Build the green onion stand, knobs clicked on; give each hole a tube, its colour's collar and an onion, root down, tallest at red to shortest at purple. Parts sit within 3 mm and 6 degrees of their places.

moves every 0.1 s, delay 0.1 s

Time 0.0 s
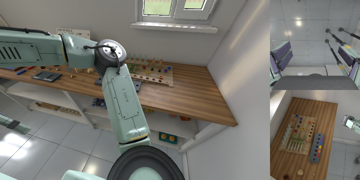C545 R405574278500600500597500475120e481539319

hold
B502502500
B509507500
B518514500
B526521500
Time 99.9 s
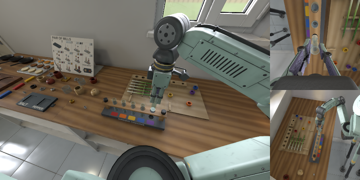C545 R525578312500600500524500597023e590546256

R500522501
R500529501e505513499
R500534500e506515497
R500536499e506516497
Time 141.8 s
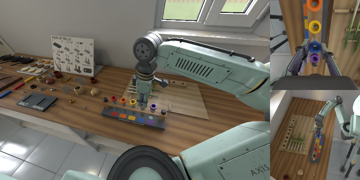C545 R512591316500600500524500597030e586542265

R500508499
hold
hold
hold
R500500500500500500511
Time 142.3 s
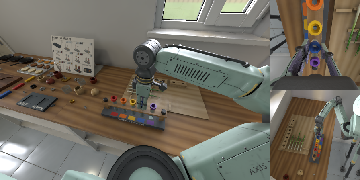C545 R512593315500600500524500597030e586543265

hold
hold
hold
hold
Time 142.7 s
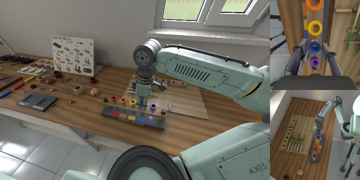C545 R512593315500600500524500597041e586543265

hold
R500494501e498495499
R500482501e496490497
R500467500e494487497
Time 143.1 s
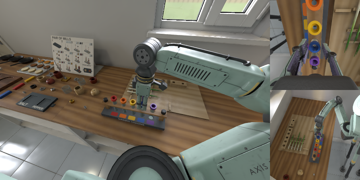C545 R512590316500600500524500597041e586541265

R500454500e492484498
R500460500e493486499
R500480500
hold
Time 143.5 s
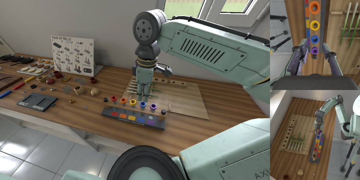C545 R512576316500600500524500597041e583536264

R500500500
hold
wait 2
B500497500
B500491500
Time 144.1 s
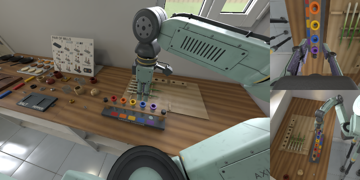C545 R512576316500600500524500597041e583536264

B501484500
B501478500
B502472500
B502468500
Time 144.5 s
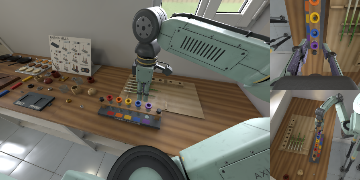C545 R512576316500600500524500597041e583536264

B502464500
B502462500
B502460500
B502459500
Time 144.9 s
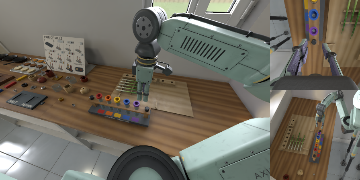C545 R512576316500600500524500597041e583536264

B502458499
B502459499
B502461500
B502465500
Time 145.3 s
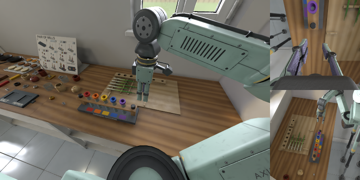C545 R512576316500600500524500597041e583536264

B501469500
B501475500
B501480500
B501486500
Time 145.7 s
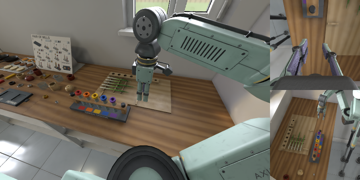C545 R512576316500600500524500597041e583536264

B500492500
hold
hold
hold
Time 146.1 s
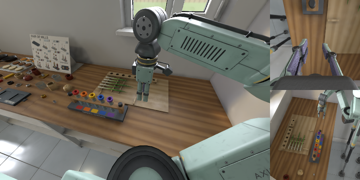C545 R512576316500600500524500597041e583536264

hold
hold
R490508518501500503479e500516526
R479517537501500506500e497522543
R475522546501500507500
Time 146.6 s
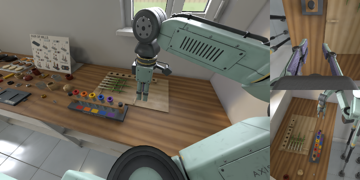C545 R509578321497600501524500597037e582541274

R475520546502500507500
R475519544503500507500
R475521545503500507500e487512532
R475521545503500507500e486512530
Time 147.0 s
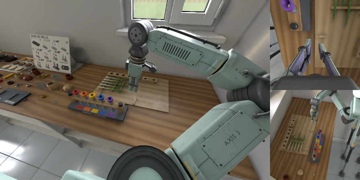C545 R498586340487599502524501597020e577546289

R475520546503500507500e485515531
R475520546503500508500e485518530
R475521545503501508500e485520528
R475522544503501509500e486523525
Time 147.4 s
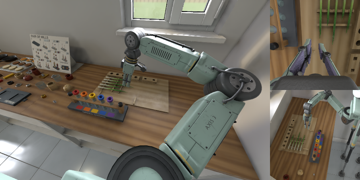C545 R488595359477597505524501597020e570554302

R475522543504500510500e485525524
R476524540e483522523
R479525535e479516523
R486516521e486509514
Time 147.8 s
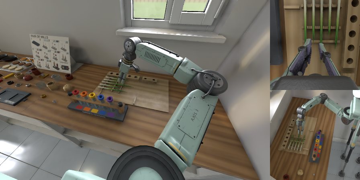C545 R477605376467594507524501597020e562563313

R495505507e495501504
R500500501
hold
R499502501
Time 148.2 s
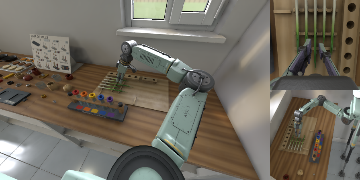C545 R475608380467594508524500597020e561563314

R493512502500500501500
R487522504
R490526503
R496521501
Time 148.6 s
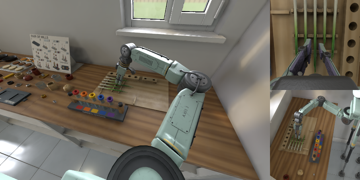C545 R471614381466594508524500597020e559567316

R499511499e501503500
R500504500
hold
R500500500500500500489
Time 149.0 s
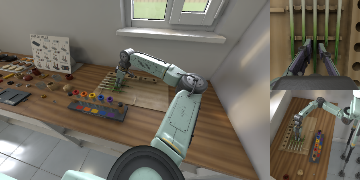C545 R471619381467594508524500597020e559568316

hold
hold
hold
R500500500500500500497
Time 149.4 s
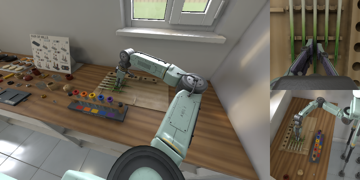C545 R471618381466594508524500597009e559568316

hold
hold
R500485500
R500471499499501500500
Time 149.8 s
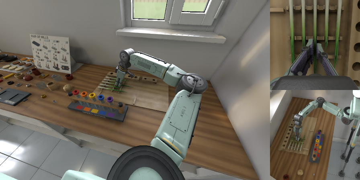C545 R471618381467594508524500597007e559568316

R494465494495505500500e492479501
R488469488490510501500
R486473485482517501500
R486478484477523502500
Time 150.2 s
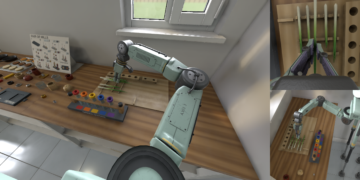C545 R469606378466594504531507595007e556561317

R485479483474526502500e484490507
R484479482474525502500e486490505
R483476481474525502500e489493504
R482476481474525502500e492495503
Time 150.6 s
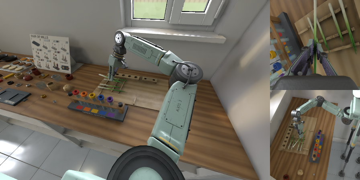C545 R461595370460590481564542565007e549556320

R481475481474525502500
R481476480473526502500e499508503
R482476481474525502500e504512501
R482476481473526502500e506515501
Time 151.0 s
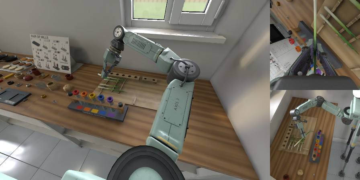C545 R453584361448578465578560517007e548558321

R482475481474526502500e509518500
R481475481474526502500e511527500
R481475481474526503500e513525498
R482476482474525503500e512522497
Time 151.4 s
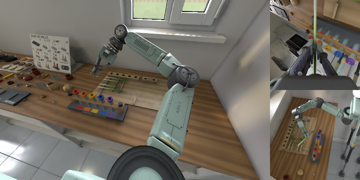C545 R445574353432562462573559465007e552566320

R482475482473526502500e513521495
R481475482473526502500e515514492
R482477483473525503500e515508491
R483478484473525503500e515504490
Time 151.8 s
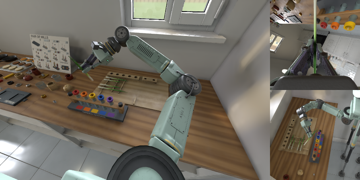C545 R437563346417546470550538422007e558572317

R483481486473526502500
R482486487476524502500
R476492487483517502500
R471497487490510501500
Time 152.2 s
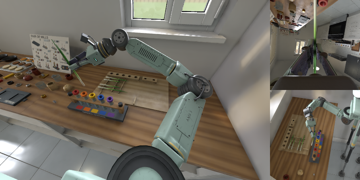C545 R430556339407535486517506402007e563565312

R479500492495504500500
R492500497
hold
hold
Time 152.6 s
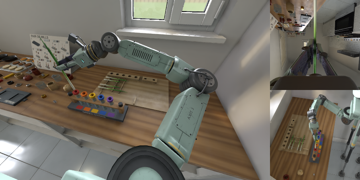C545 R423555336407534490511500401007e561561313

R499506500
R498513500
R499519500
R500525500
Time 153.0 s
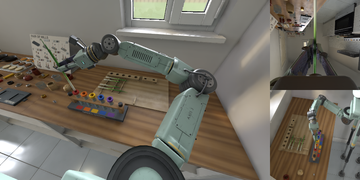C545 R422559336407534489511500401007e561563313

R500533500e507513498
R500541500
R500545500
R500543500
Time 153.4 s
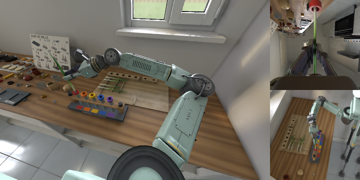C545 R422574336407534489511500401007e563571313

R500533500
R500520500
R500509500
hold
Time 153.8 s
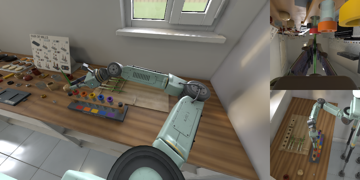C545 R422586336407534489511500401007e564577313

hold
hold
R500499500500501500513
hold
